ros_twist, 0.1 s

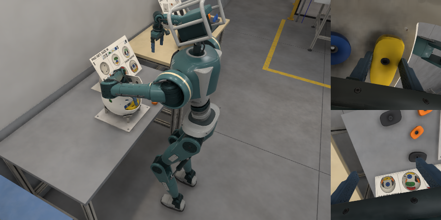R 422 -338 317, 0 0 -100, 0 100 0, 110. L 382 56 110, -46 9 -88, -89 0 46, 51. Base. Camera -299 1032 1151, 31 -67 -68, -89 -46 4

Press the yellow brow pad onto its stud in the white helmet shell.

right_twist: {linear: {x: 0.000, y: 0.000, z: 0.000}, angular: {x: 0.00, y: 0.00, z: 0.00}}
right_gripper: {position: 0.110}
left_twist: {linear: {x: -0.018, y: 0.000, z: -0.012}, angular: {x: 0.00, y: 0.00, z: 0.00}}
left_gripper: {position: 0.041}
cmd_vel: {linear: {x: 0.000, y: 0.000}, angular: {z: 0.00}}
